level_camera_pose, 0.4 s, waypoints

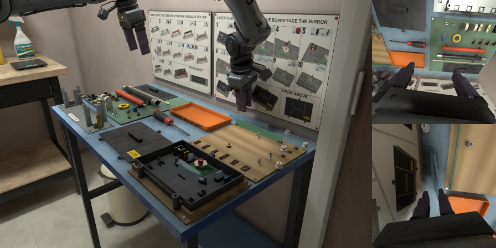R 180 327 853, 14 97 18, -62 23 -75, 24. L -164 150 956, 16 98 10, -53 0 85, 94. Base. Camera 385, -1 41 91, 100 3 0
R545582463514597518438523425024 L459537489516598510447500585094 B500500500

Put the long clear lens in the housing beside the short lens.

R545582461513598516437521425024
